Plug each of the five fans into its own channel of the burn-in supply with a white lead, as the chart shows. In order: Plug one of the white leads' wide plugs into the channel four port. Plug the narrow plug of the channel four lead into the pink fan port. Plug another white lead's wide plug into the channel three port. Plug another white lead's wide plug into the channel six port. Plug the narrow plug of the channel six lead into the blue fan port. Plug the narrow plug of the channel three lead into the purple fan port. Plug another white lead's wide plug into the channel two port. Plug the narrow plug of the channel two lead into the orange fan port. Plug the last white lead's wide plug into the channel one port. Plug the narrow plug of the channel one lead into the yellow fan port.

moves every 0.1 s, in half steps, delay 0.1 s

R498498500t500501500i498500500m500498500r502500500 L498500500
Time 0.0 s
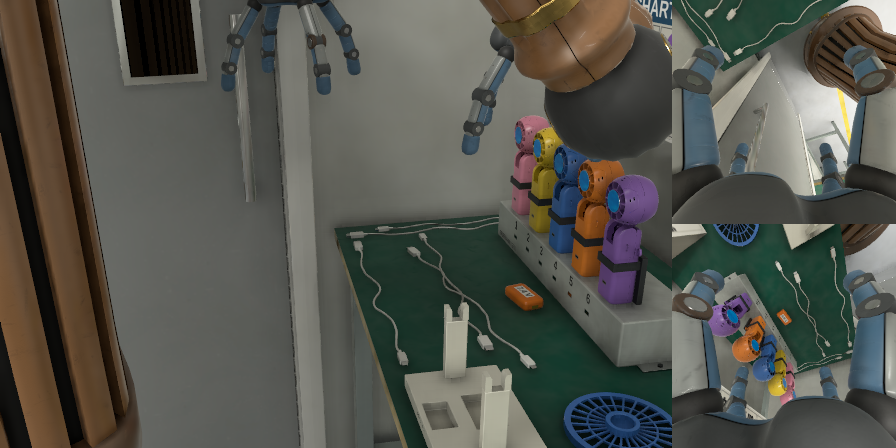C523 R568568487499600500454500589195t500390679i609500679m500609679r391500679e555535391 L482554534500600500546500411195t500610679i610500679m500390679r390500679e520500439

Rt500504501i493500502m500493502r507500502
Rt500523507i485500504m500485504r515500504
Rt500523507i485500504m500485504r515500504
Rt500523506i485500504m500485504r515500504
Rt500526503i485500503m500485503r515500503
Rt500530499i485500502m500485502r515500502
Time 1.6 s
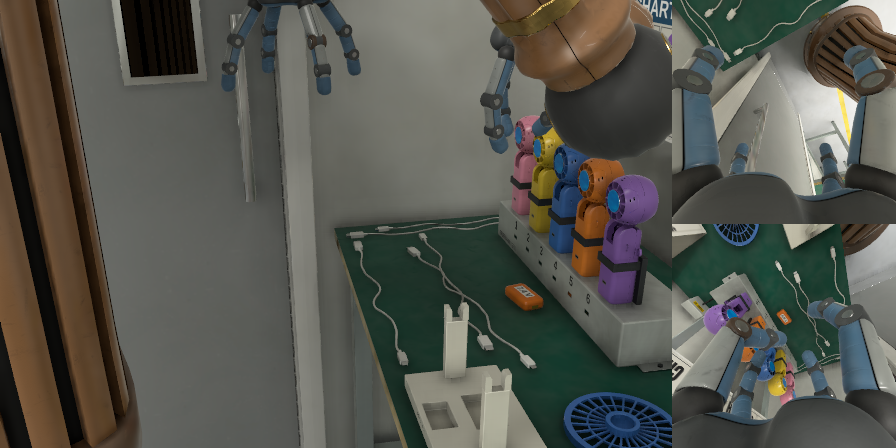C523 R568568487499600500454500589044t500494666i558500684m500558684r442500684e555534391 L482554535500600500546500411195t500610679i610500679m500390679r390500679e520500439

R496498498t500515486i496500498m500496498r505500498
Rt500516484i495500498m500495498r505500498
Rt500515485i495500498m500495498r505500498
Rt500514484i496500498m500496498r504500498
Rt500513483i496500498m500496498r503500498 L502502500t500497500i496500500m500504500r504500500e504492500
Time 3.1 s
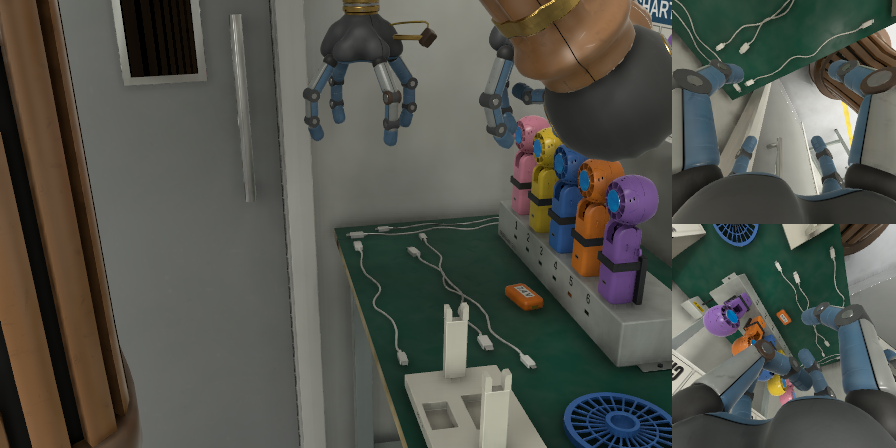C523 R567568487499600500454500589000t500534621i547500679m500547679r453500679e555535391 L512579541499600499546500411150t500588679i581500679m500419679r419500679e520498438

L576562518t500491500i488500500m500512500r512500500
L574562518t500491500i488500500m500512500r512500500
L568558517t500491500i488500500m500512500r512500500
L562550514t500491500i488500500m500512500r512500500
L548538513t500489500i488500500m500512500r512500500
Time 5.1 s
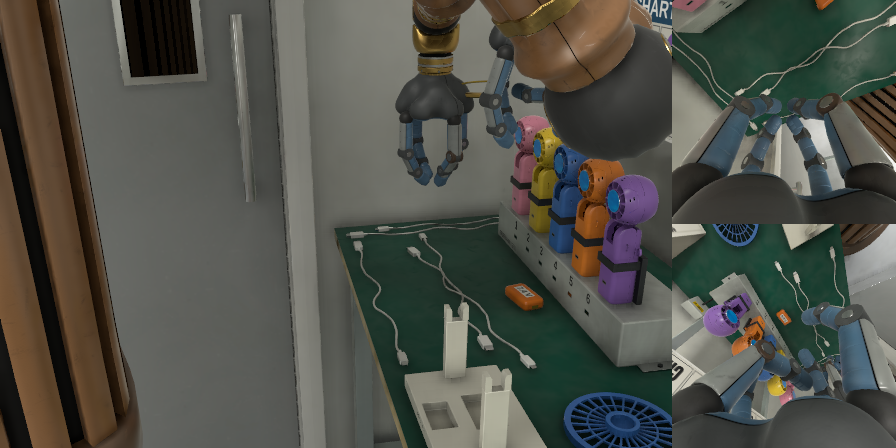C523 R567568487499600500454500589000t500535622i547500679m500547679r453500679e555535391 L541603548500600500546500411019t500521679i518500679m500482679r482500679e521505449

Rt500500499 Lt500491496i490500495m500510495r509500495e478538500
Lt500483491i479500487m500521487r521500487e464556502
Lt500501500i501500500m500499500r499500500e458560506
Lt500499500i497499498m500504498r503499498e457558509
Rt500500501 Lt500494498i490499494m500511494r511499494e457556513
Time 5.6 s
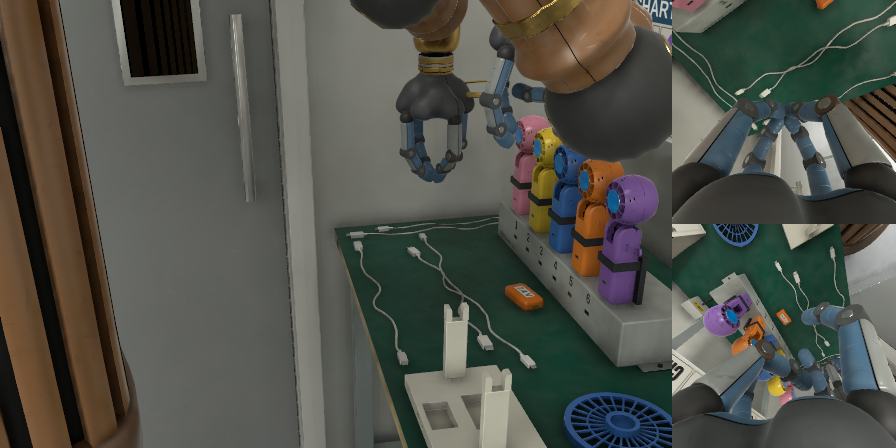C523 R567568487499600500454500589000t500535622i547500679m500547679r453500679e555535391 L541603548499600500546501411004t500514675i510501675m500489675r490501675e514515448

Lt500491495i486499491m500515491r514499491e458554517
Rt500499500 Lt500494496i489499493m500512492r511499493e458552519
Lt500504503i508499504m500493503r492499504e458550521
Lm500492504e456548525
Le457546527
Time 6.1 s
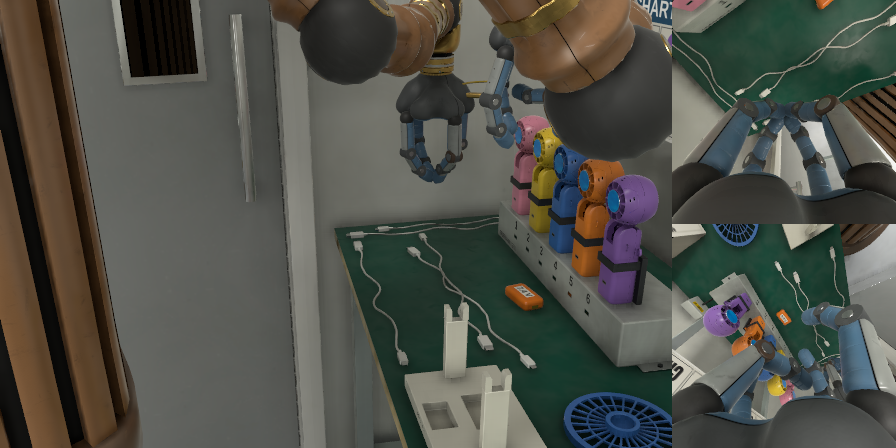C523 R567568487499600500454500589000t500534622i547500679m500547679r453500679e555535391 L541603548499600500546501411005t500514676i510501675m500489675r490501675e501530451

Le457542529
Le459538533
Le459536533
Le461534534
Le462532536
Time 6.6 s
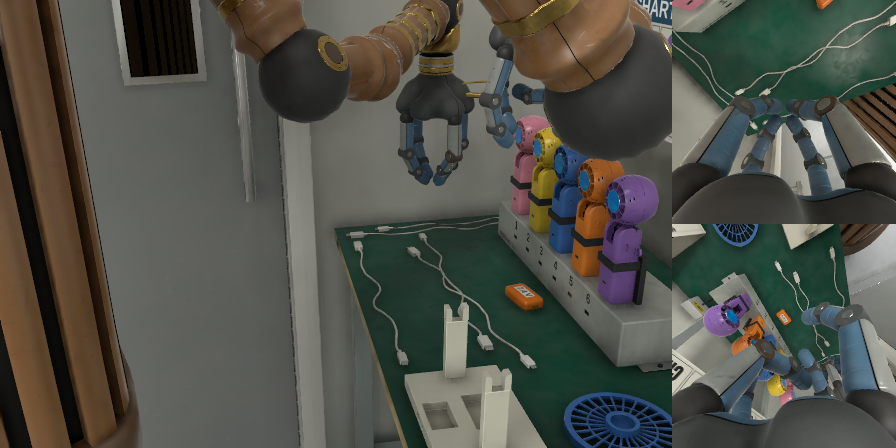C523 R567568487499600500454500589000t500534622i547500679m500547679r453500679e555535391 L541603548499600500546501411015t500518679i517500678m500482679r483500678e488542458

Le464528536
Le466524538
Le468522538
Le470520535
Le472516535
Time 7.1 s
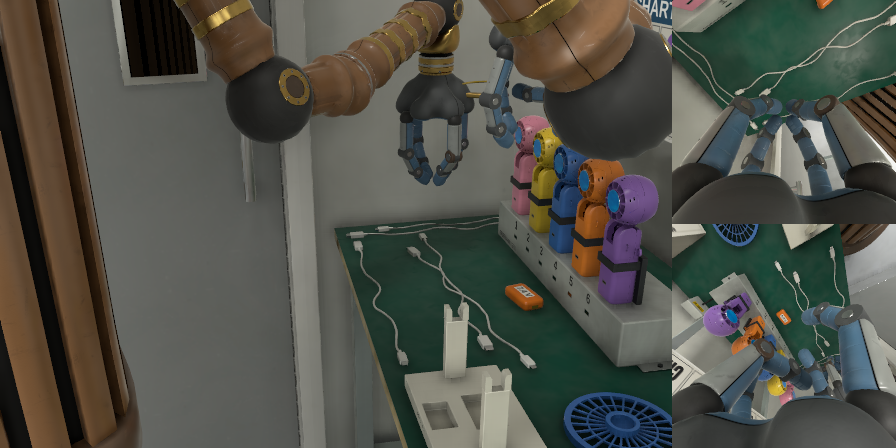C523 R567568487499600500454500589000t500534622i547500679m500547679r453500679e555535391 L541603548499600500546501411015t500518679i517500678m500482679r483500678e477550468

L498498500e475514533
Le479510530
hold
hold
hold
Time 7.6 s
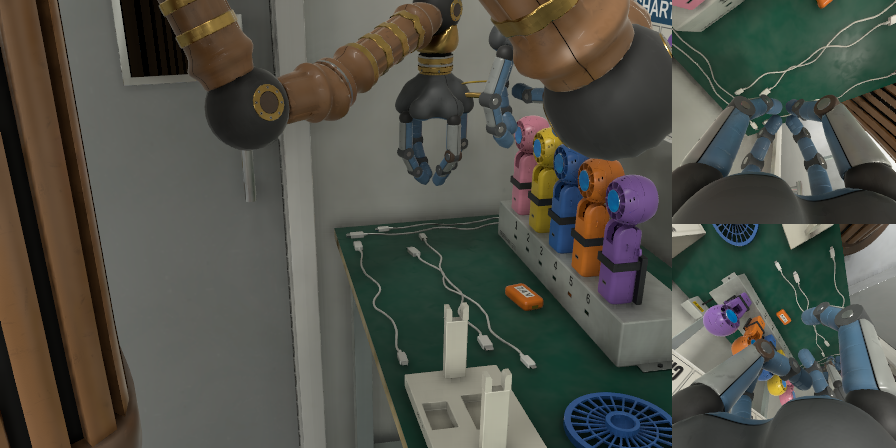C523 R567568487499600500454500589000t500534622i547500679m500547679r453500679e555535391 L541603549499600500546500411015t500518679i517500678m500482679r483500678e469554475

hold
L472504485500498498500
L447510473500494498500
L441510474502494498500
L447508475500496498500
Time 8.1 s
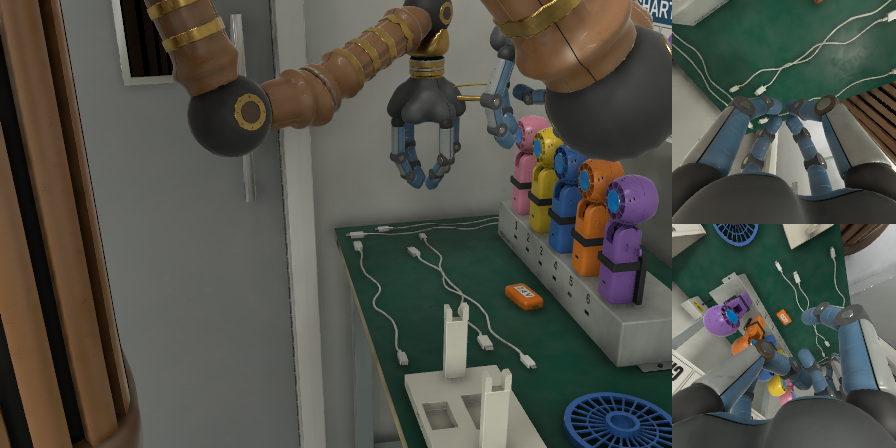C523 R568568487499600500454500589000t500534622i547500679m500547679r453500679e555535391 L536604546500600500548500412015t500518679i518500678m500482679r483500678e460557476

L451508477500496498500
L453508477500496498500
L452508479500494498500
L452508479498494496500e406498564
L451510477498496496500e422494541
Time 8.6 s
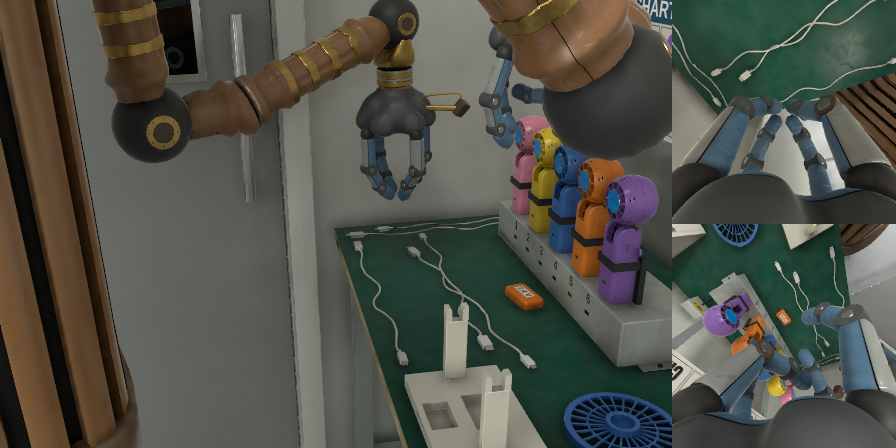C523 R567568487499600500454500589000t500534622i547500679m500547679r453500679e555535391 L523606539502600503551501414015t500518679i518500678m500482679r483500678e431561491

L447510473498496498500e426492526
L438512466498494498500
L426516462500492496500
L415522459500490496500
L407526456500490496500e382460523
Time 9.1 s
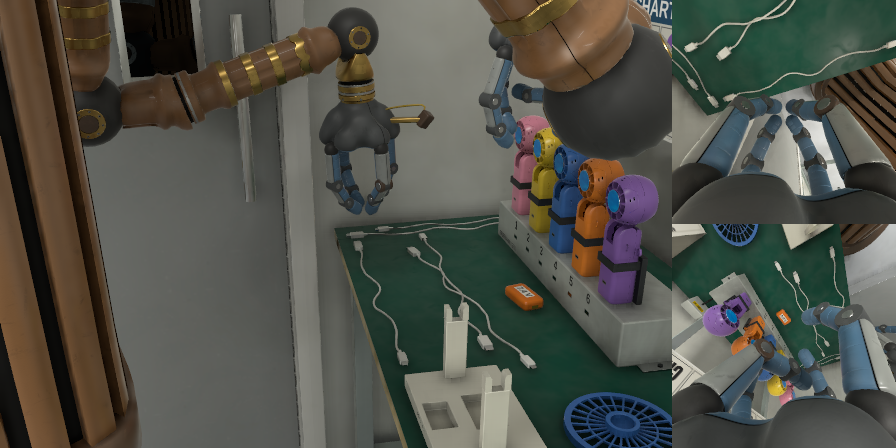C523 R567568487499600500454500589000t500534622i547500679m500547679r453500679e555535391 L508610532505600503556500417015t500518679i518500678m500482679r483500678e404557502

L404528452499490494500e383452516
L406530450497490494500e390450504
L408532449498490496500e399448493
L408534451500490496500e406446486
L409536453500490496500e411444479
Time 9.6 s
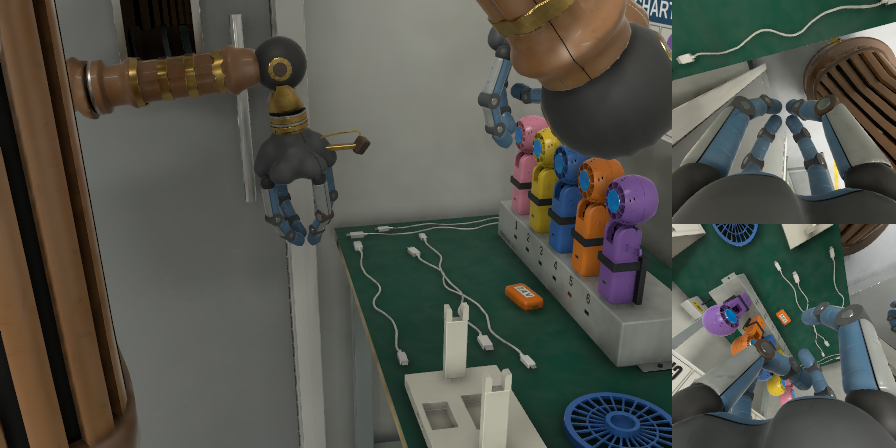C523 R567568488499600500454500589000t500534622i547500679m500547679r453500679e555534391 L482618519509599504564497423015t500518679i518500678m500482679r483500678e372544505

L411538455502490496500e417444475
L415536459501490494500e427446472
L421534460499490494500e436448469
L434526467500492496500e453458471
L449520473500494498500e467468477
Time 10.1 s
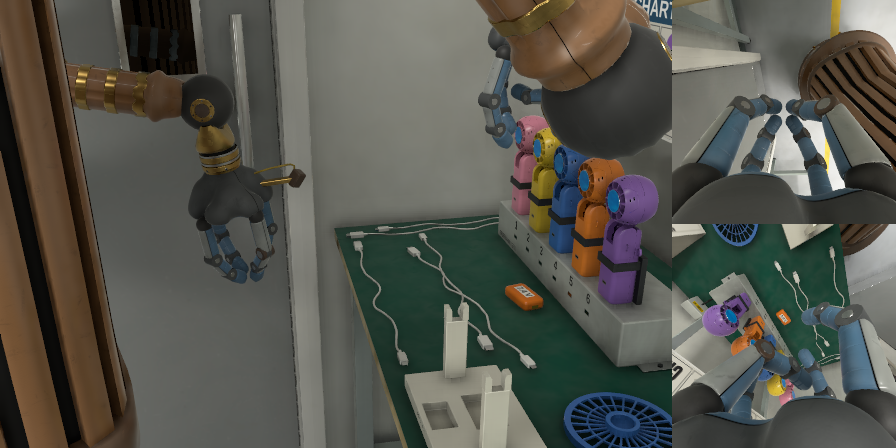C523 R567568488499600500454500589000t500534622i547500679m500547679r453500679e555534391 L459629508513599507571495430015t500518679i518500678m500482679r483500678e350528497

L470514483e483484488
Le494494497
L498500498
hold
hold
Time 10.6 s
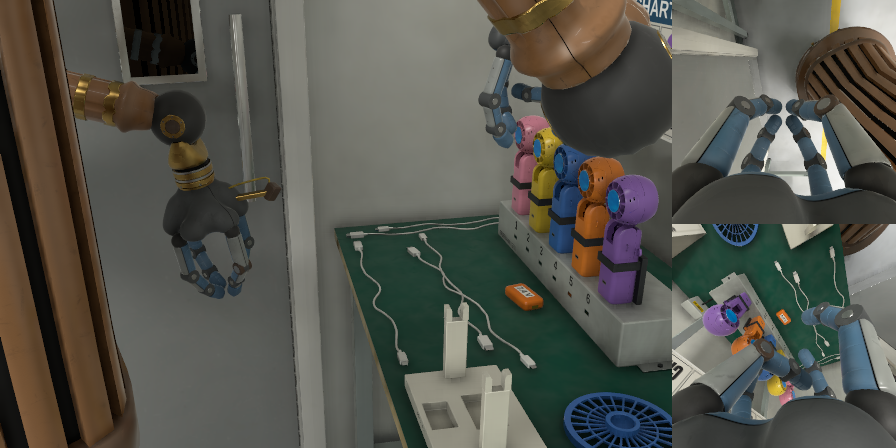C523 R567568488499600500454500589000t500534622i547500679m500547679r453500679e555534391 L452632504514599507573494432015t500518679i518500678m500482679r483500678e345524493

hold
hold
L500498496
hold
hold
hold
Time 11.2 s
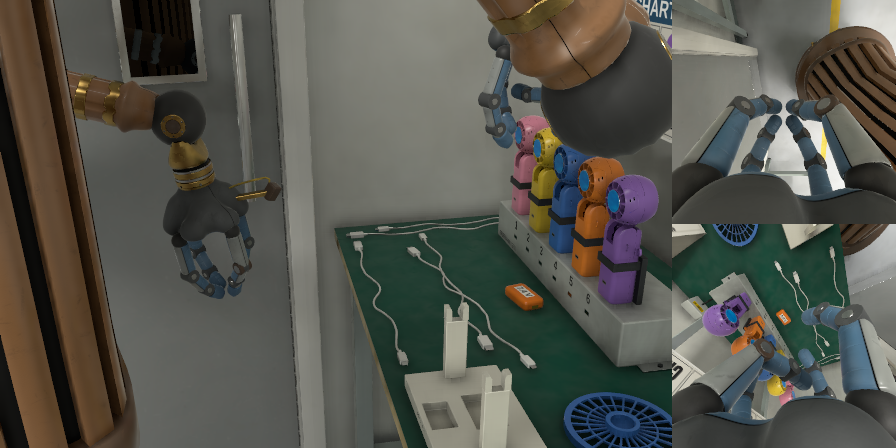C523 R567568488499600500454500589000t500534622i547500679m500547679r453500679e555534391 L452632504514599507573494432015t500518679i518500678m500482679r483500678e345524493

Rm500495500
Rm500494502
Rm500492500
Rm500487496
Rm500487495
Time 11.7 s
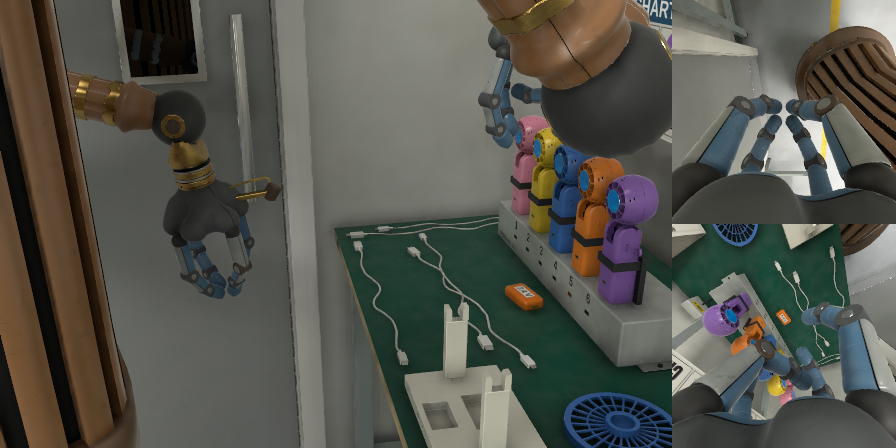C523 R567568488499600500454500589000t500534622i547500679m500541680r453500679e555534391 L452632504514599507573494432015t500518679i518500678m500482679r483500678e345524493

Rm500487495
Rm500487494
Rm500487494
Rm500488494
Rm500488493
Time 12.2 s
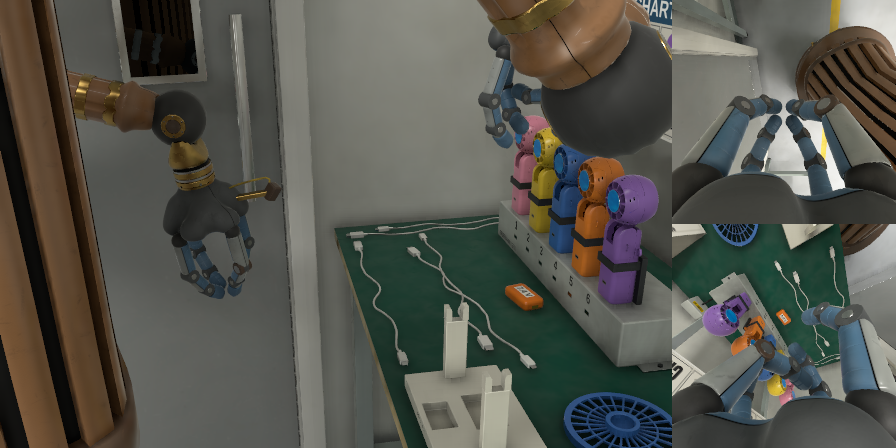C523 R567568488499600500454500589000t500534622i547500679m500521671r453500679e555534391 L452632504514599507573494432015t500518679i518500678m500482679r483500678e345524493

Rm500488493
Rm500489492
Rm500489492
Rm500490492
R500498496m500490491
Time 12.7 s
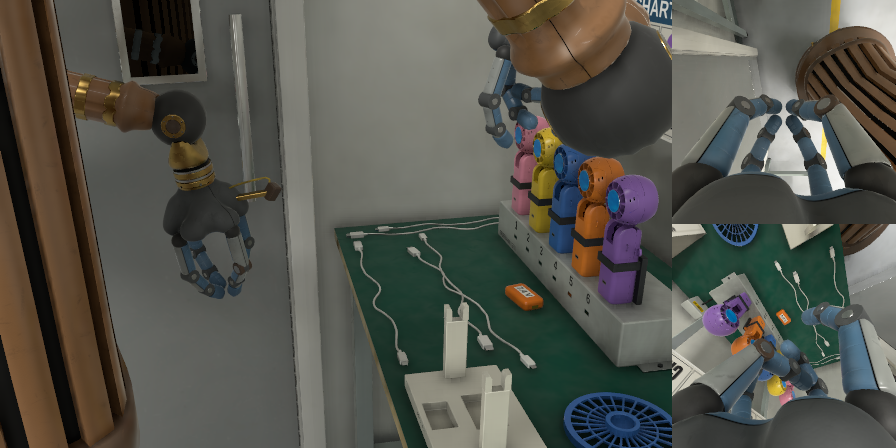C523 R567568488499600500454500589000t500534622i547500679m500505661r453500679e555534391 L452632504514599507573494432015t500518679i518500678m500482679r483500678e345524493

R501498494t500501500m500490491
Rt500501500m500491491
Rm500491491
Rm500491490
Rm500491491
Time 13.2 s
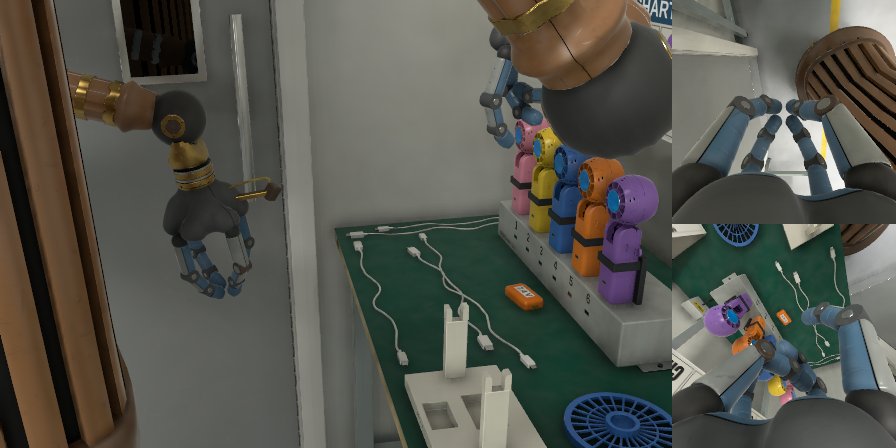C523 R568568487499600500454500589000t500534620i547500679m500500654r453500679e555534391 L452632504514599507573494432015t500518679i518500678m500482679r483500678e345524493

Rm500491491 B500504505
Rt500501500m500492490 B501514519
Rm500492490 B501527535
Rm500492490 B501534543
Rt500501502m500492490 B501533541
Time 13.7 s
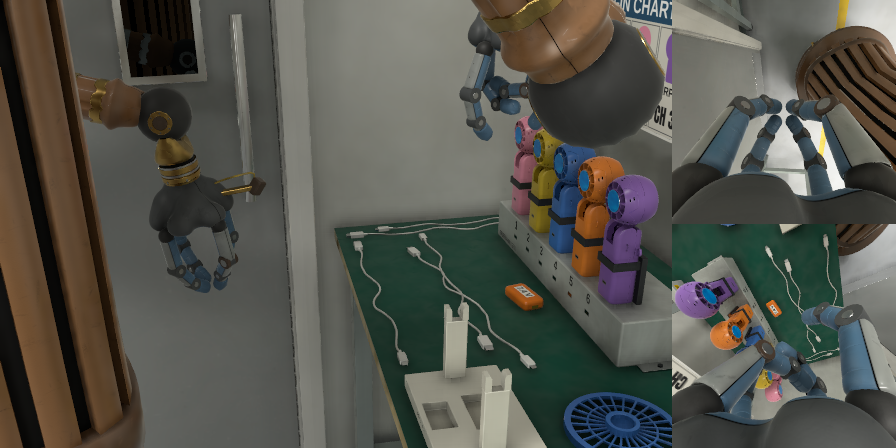C523 R560568502499600501448499585000t500534619i547500679m500497648r453500679e554534403 L443631511513599509578495437015t500518679i518500678m500482679r483500678e339524493

Rm500492490 B501523529
Rm500492490
Rm500493490
Rm500493490
Rt500500502
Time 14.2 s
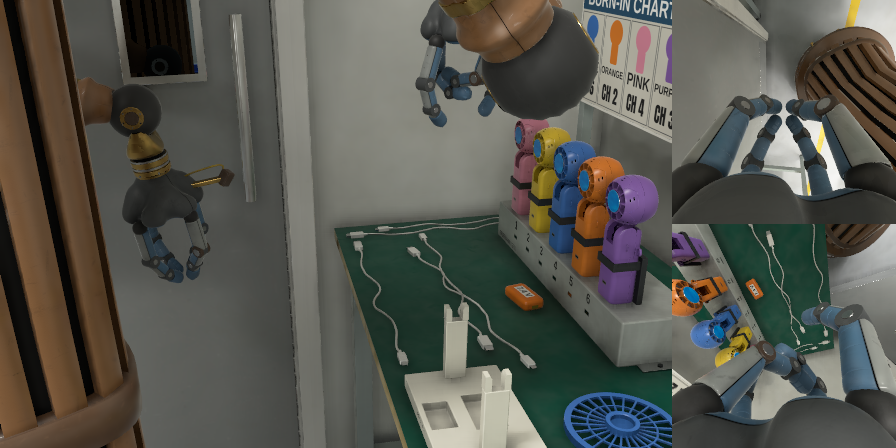C523 R549568518500600500442500582000t500534618i547500679m500496644r453500679e550535421 L432632519513599509582494443015t500518679i518500678m500482679r483500678e328524493

hold
Rm500493490
Rm500493490
Rt500500504m500493490
Rt500500505m500493490
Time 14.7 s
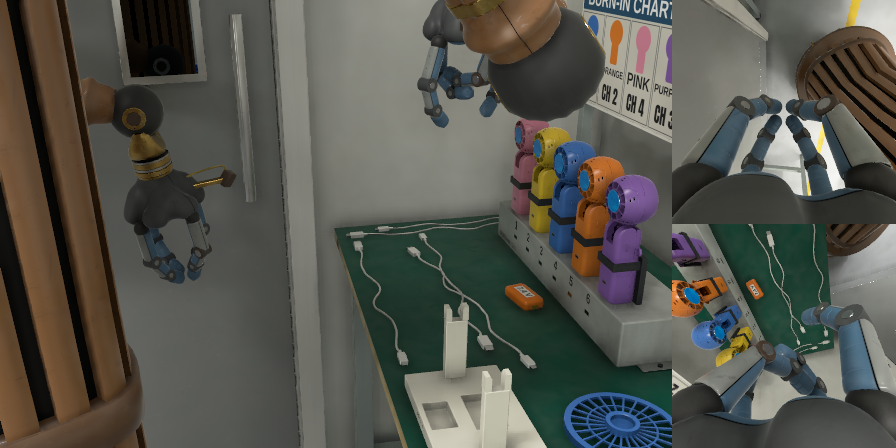C523 R549568519500600499442500582000t500534617i547500679m500496642r453500679e551534422 L432632520513599509582494443015t500518679i518500678m500482679r483500678e328524493

hold
R500500496 L502500496
R498506500e500506504 L498506500e500508502
R498516500t500499504e500516502 L498516500e500518502
R498526498t500499503e502528500 L498528498e500530502
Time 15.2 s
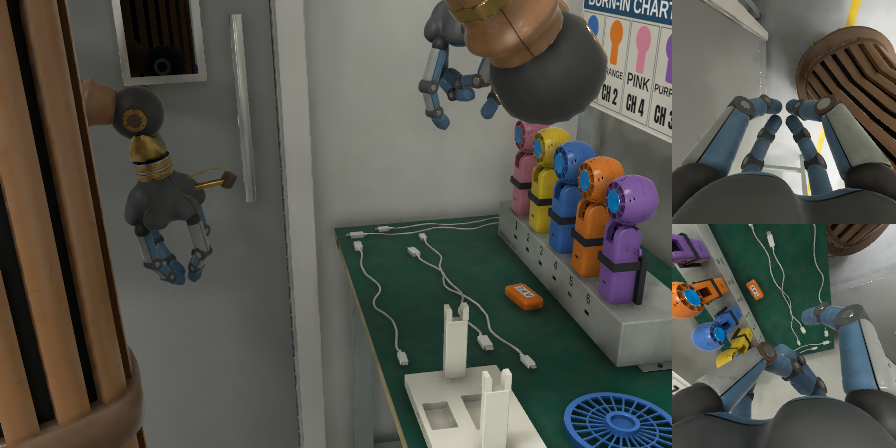C523 R549569519499600500442500582000t500535617i547500679m500496642r453500679e551535422 L432633519513599509582494443015t500518679i518500678m500482679r483500678e328524493

R498536496e502536500 L500536498e500540500
R500544496t500499504e500542500 L500544498e502544500
R502548496t500499505e496544498 L500548498e504546500
R500548496e498542498 L500548498e504544500
R500542498t500500505m500493491e500540500 L500542498e502542500
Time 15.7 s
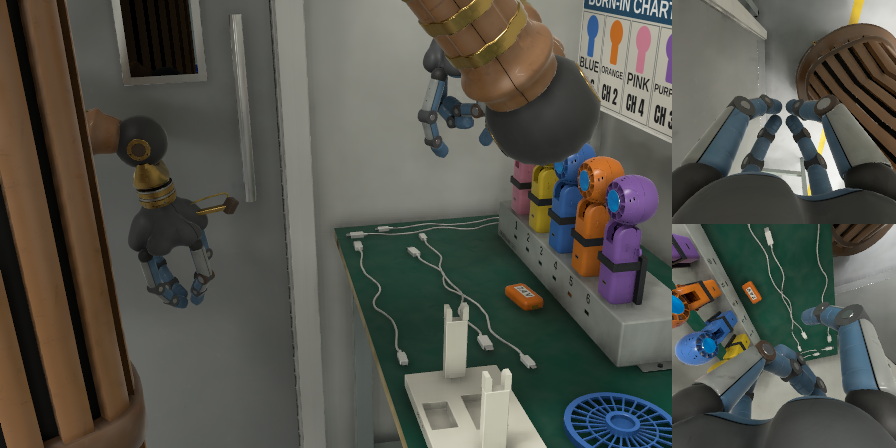C523 R549581519499600500442500582000t500535616i547500679m500495641r453500679e550545421 L432645519513599509582494443015t500518679i518500678m500482679r483500678e329535493

R500538498e500540502 L500538498e502542500
R500538496e500540502 L500540498e502542500
R500538496t500499504e500540500 L500538496e500540502
R500538496t500499503e500540502 L500538496e500540502
R498536498e502538502 L500536498e500542500
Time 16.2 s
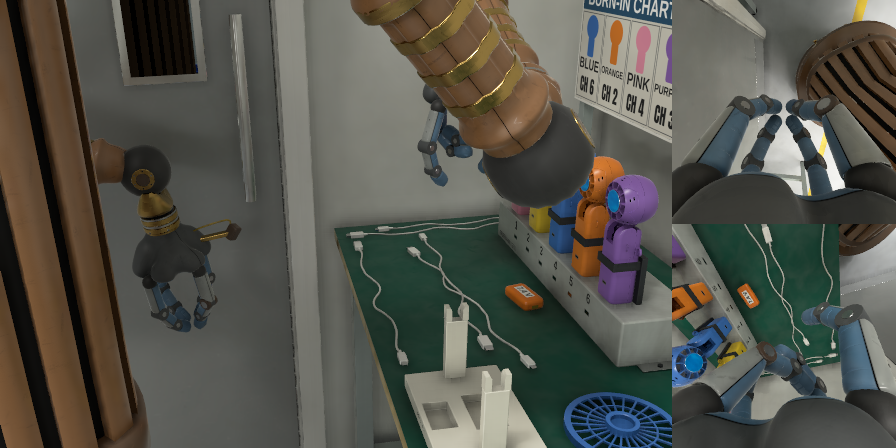C523 R549593519499600500442500582000t500535616i547500679m500495641r453500679e550557421 L432657519513599509582494443015t500518679i518500678m500482679r483500678e329546493

R498538498t500499504e502538502 L500538498e500542500
R500540496m500494492e500540500 L500540498e502542500
R500540496t500500506e500540500 L500540498e502542500
R500536498m500494491e500540502 L500538498e500540502
R500538498e500540502 L500538498e500540502
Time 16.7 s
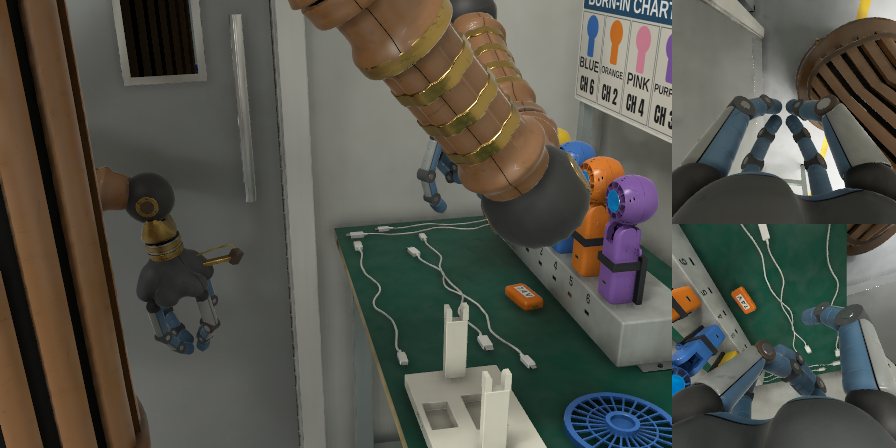C523 R549604519499600500442500582000t500535616i547500679m500494640r453500679e550568421 L432668519513599509582494443015t500518679i518500678m500482679r483500678e329557493

R500540496e500540500 L500538498e500542500
R500540496t500499504m500493491e502540500 L500538498e500542500
R500538498t500499503e502540502 L500538498e500542500
R500534498e502538504 L500536498e500540502
R500528498t500499504e502536504 L500530498e498538502
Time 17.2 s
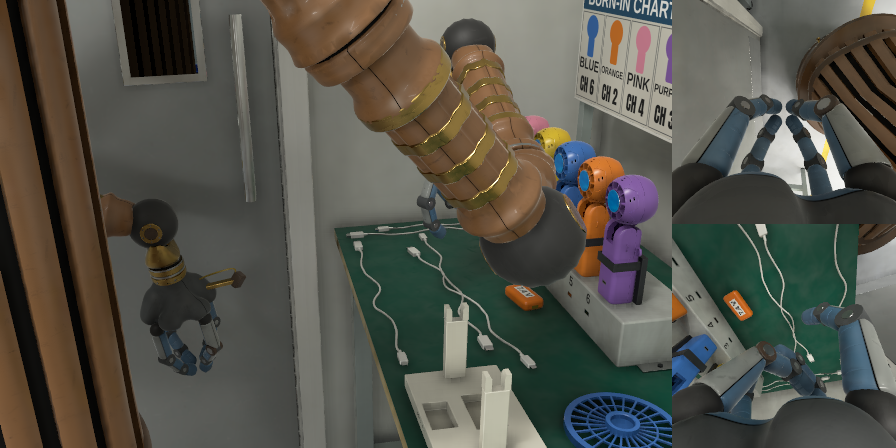C523 R549614519499600500442500582000t500535616i547500679m500494640r453500679e550579421 L432678519513599509582494443015t500518679i518500678m500482679r483500678e329569493

R500518498t500500505e504526504 L500520498e498528502
R500508496t500500506e502512502 Le498514502
hold
L498500498
hold
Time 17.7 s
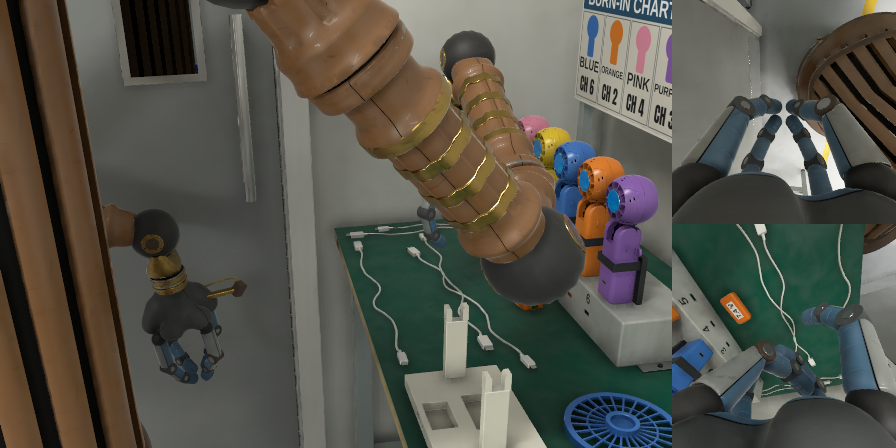C523 R549618519500600500442500582000t500535616i547500679m500494640r453500679e551585422 L432682519513599509582494443015t500518679i518500678m500482679r483500678e328574494

Rt500499504
Rt500499503
Re516488498
R500498498t500499504e534474494
R500498498t500500505e541464492
Rt500500506m500494491e543462491
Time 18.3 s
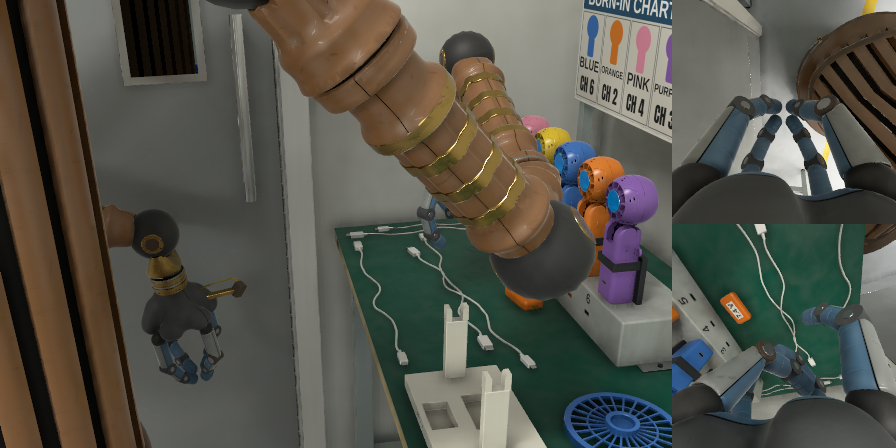C523 R549618519500600500442500582000t500534615i547500679m500494639r453500679e554582421 L432683519513599509582494443015t500518679i518500678m500482679r483500678e328575494

Re543460491
Re544456493
Re542454496
Rt500499504e542452496
Re540450498
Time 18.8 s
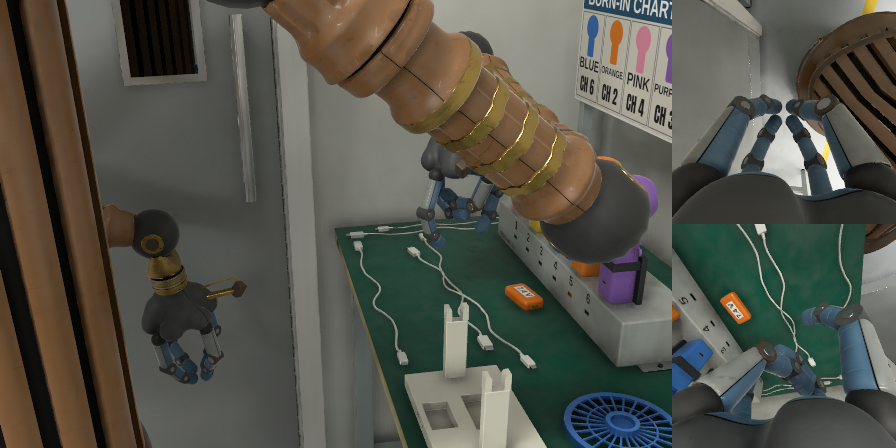C523 R549619519500600499442501582000t500535616i547500679m500494640r453500679e566571419 L432683519513599509582494443015t500518679i518500678m500482679r483500678e328574494

Re538448498
Re536446500
Rt500500505e534444502
Rt500500506e533442505
Re531440505
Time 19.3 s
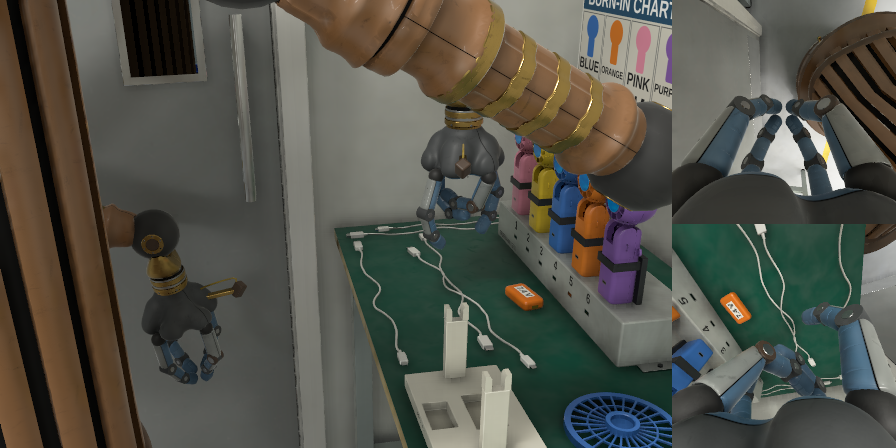C523 R549619519500600499442500582000t500535615i547500679m500494639r453500679e577556419 L432683519513599509582494443015t500518679i518500678m500482679r483500678e328574494

Re529438507
Re525438509
Rt500499504e523438512
Re520438514
Re518434514
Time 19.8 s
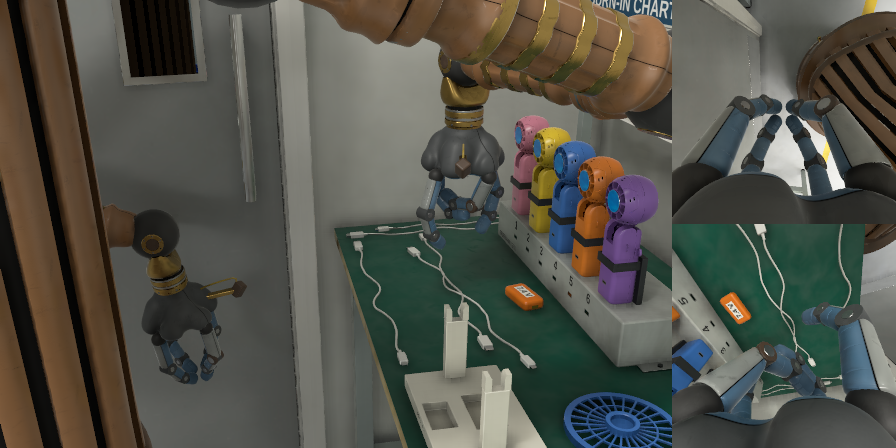C523 R549619519500600500442500582000t500535616i547500679m500494640r453500679e584538422 L432683519513599509582494443015t500518679i518500678m500482679r483500678e328574494

Re516432514
Rt500499505e512434519
Rt500500506e508434521
Re505434524
Re502450518
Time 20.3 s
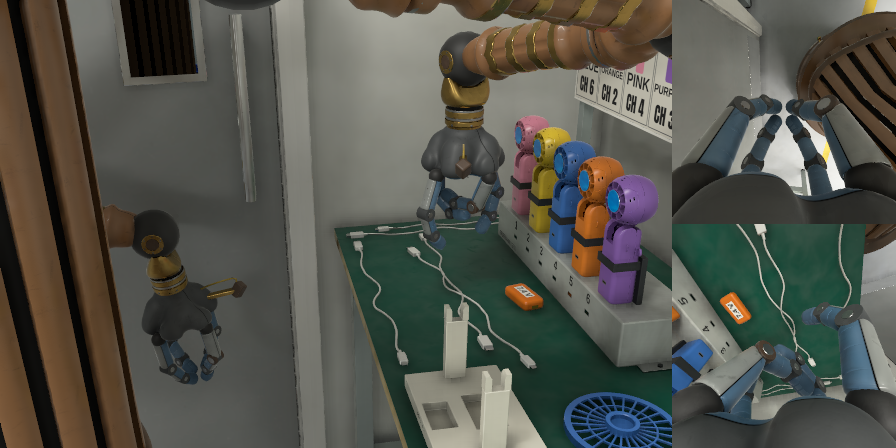C523 R549619519500600500442500582000t500535615i547500679m500493639r453500679e588520427 L432683519513599509582494443015t500518679i518500678m500482679r483500678e328574494

hold
Rt500499504
hold
hold
Rt500499505
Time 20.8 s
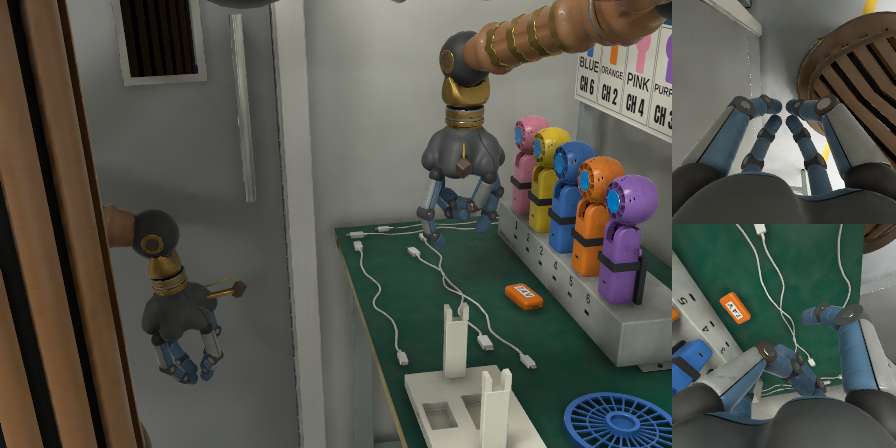C523 R549618519500600500442500582000t500535615i547500679m500494640r453500679e588513429 L432683519513599509582494443015t500518679i518500678m500482679r483500678e328574494

Ri494500501r506500501
Rt500499506
Ri494500501r506500501
Ri494500501r506500501
Ri494500501r506500501
Rt500499504i494500501r506500501
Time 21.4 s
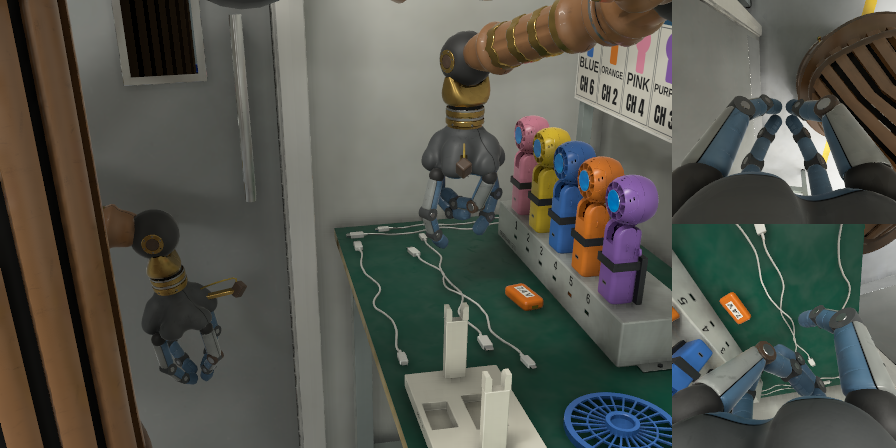C523 R549618519499600500442500582000t500535615i541500680m500494640r459500680e588513429 L432683519513599509582494443015t500518679i518500678m500482679r483500678e328574494

Ri494500501r506500501
Ri494500501r506500501
Ri494500501r506500501
Rt500500505i494500500r506500500
Rt500500506i494500500m500494491r506500500
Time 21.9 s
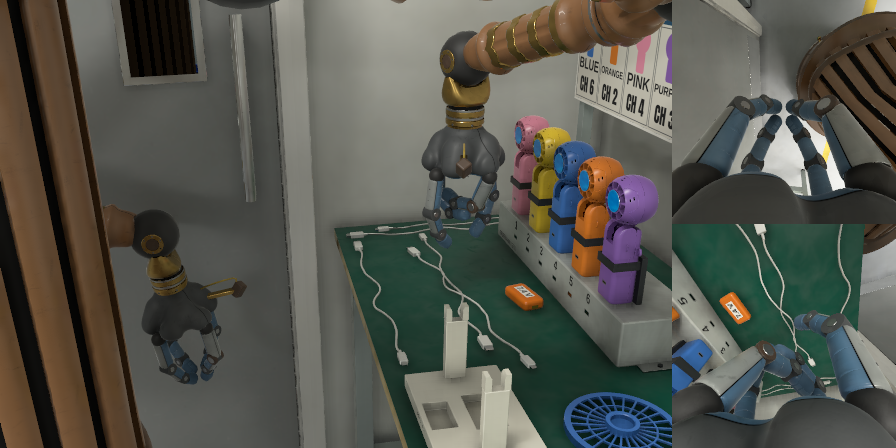C523 R549618519499600500442500582000t500534615i533500682m500493639r467500682e588513429 L432683519513599509582494443015t500518679i518500678m500482679r483500678e328574494

Rt500500507i494500500r506500500
Ri494500500r506500500
Ri493500500r506500500
Rt500499504i492500498r507500499
Ri491500497r508500498
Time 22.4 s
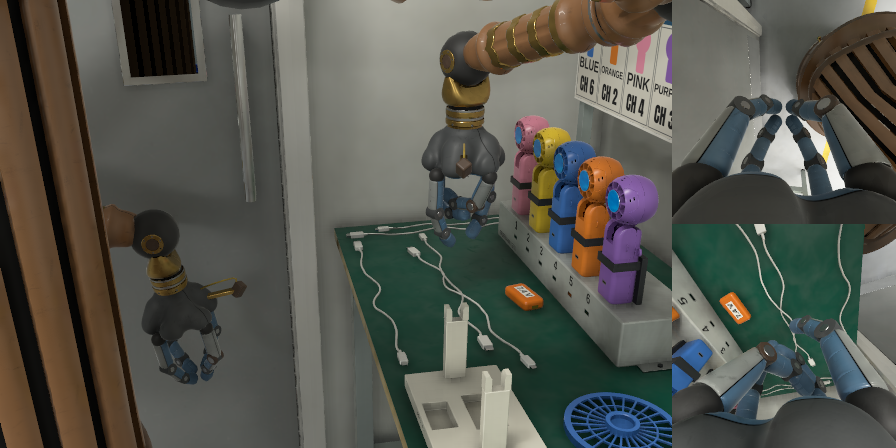C523 R549618519499600500442500582000t500535616i524500683m500494640r476500682e588513429 L432683519513599509582494443015t500518679i518500678m500482679r483500678e328574494

Ri491500497r509500497
R500498500t500499505i493500498r508500498
Rr505500498
R498500498t500500506
Rt500500507
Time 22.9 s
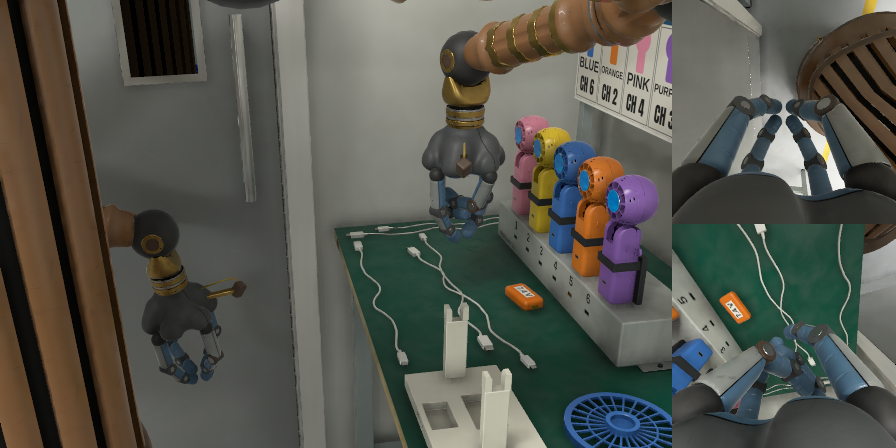C523 R549618519499600500442500582000t500535615i513500679m500493639r487500680e588513429 L432683519513599509582494443015t500518679i518500678m500482679r483500678e328574494

R499502492496504498500
R500506484489510495500
R502512478483514492500t500499504
R503516474479518490500
R503518472477522488500e484496542
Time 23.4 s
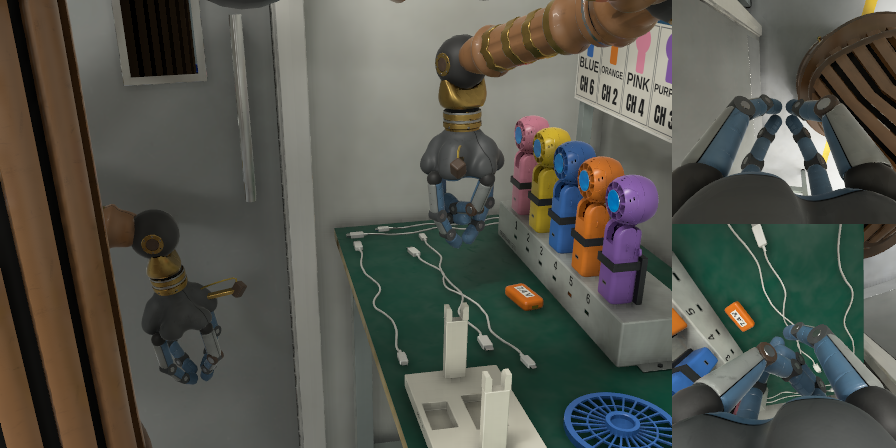C523 R549620516503600492448508585000t500535616i512500679m500494640r488500679e587513433 L432683519513599509582494443015t500518679i518500678m500482679r483500678e328574494

R503520470475522489500t500499505
R503520470475522489500
R503522468475522489500t500499506
R504526465475522489500
R504532461475522489500
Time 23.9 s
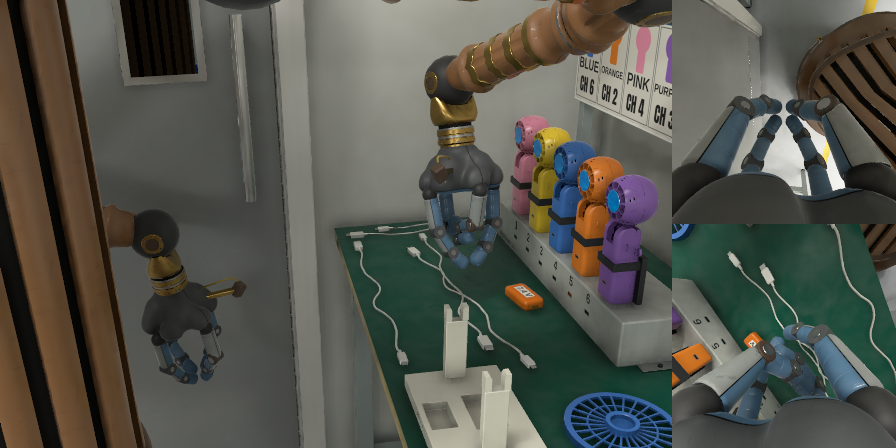C523 R551626507508594468469533589000t500535615i512500679m500493639r488500679e582515443 L432683519513599509582494443015t500518679i518500678m500482679r483500678e328575494

R506538459473520491500t500500507
R506544459475518495500t500499504e477536529
R504544461479514496500
R505534469483510496500
R502520480490506497500t500499505
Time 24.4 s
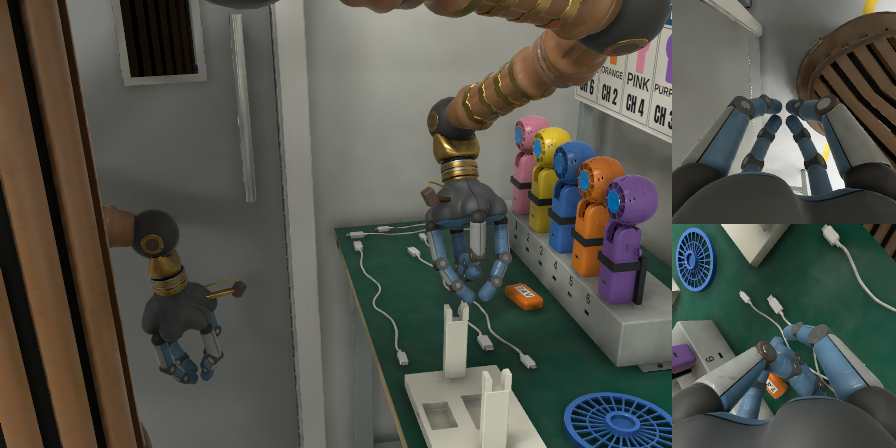C523 R552637496507584446488555583000t500535615i512500679m500493640r488500679e577524450 L432683519513599509582494443015t500518679i518500678m500482679r483500678e328574494

R499506490
Rt500500506
Rt500500507m500494491
hold
R499506492
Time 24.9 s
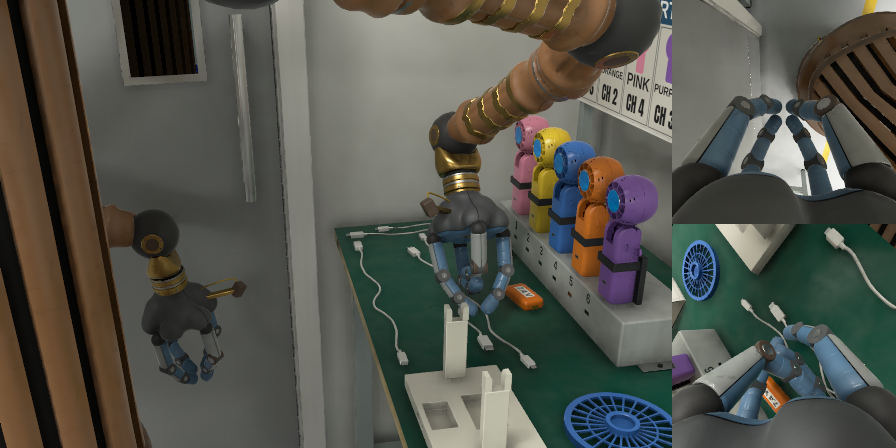C523 R552639494506581442491559580000t500535615i512500679m500493639r488500679e575527451 L432683519513599509582494443015t500518679i518500678m500482679r483500678e328574494

R498516482t500499505
R496522478500498500500t500499504
R496520478
R498516482500498500500t500499505
R500514484
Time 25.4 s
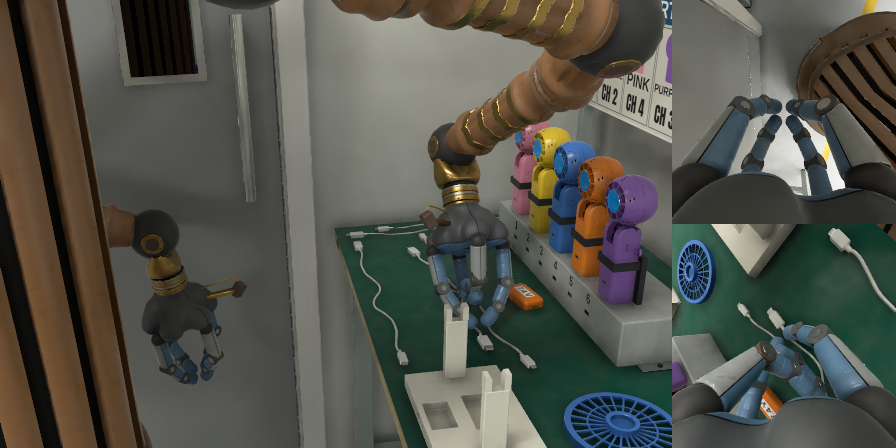C523 R552644490507581442490559580000t500535615i512500679m500493639r488500679e576530449 L432683519513599509582494443015t500518679i518500678m500482679r483500678e328574494

R501510486t500500506
R501504486t500500507e504496496
R501502486i502501500
R501502490i503502501r499501502
Rt500499505i505503502r499502502
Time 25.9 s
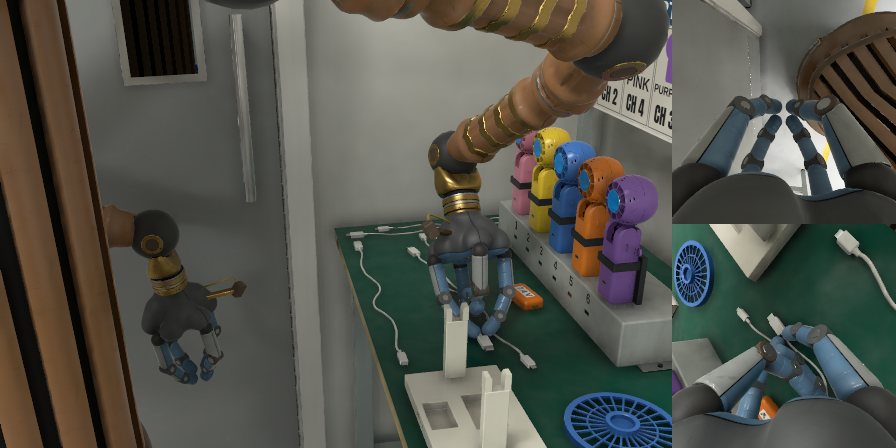C523 R552646487507581442489559580000t500535615i510499678m500494640r488499678e577530448 L432683519513599509582494443015t500518679i518500678m500482679r483500678e328575494

Rt500498504i506503503r498503502
Ri504503503r500503501
Rt500499505i487501492r513502492
hold
Rt500500507i489501493r510501494
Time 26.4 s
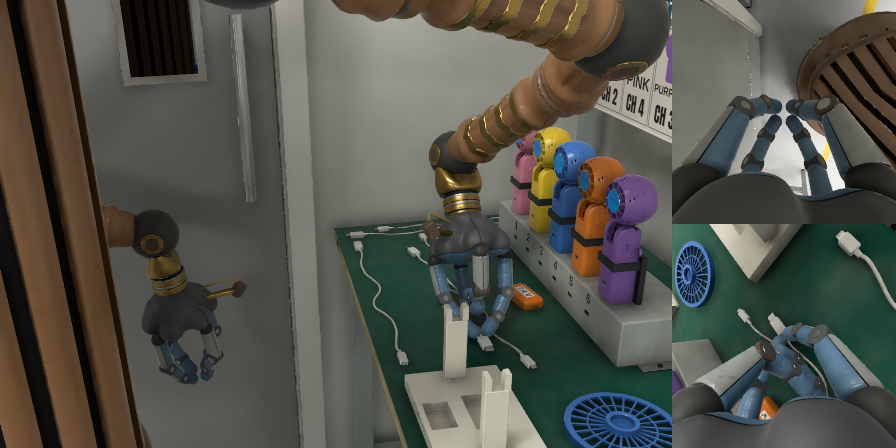C523 R552646487507581441489559580000t500535615i511500678m500493639r492500678e577530447 L432683519513599509582494443015t500518679i518500678m500482679r483500678e328575494

hold
hold
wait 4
R500484500502494500500
R500468504502488500500
R503460510500476500500t500499506
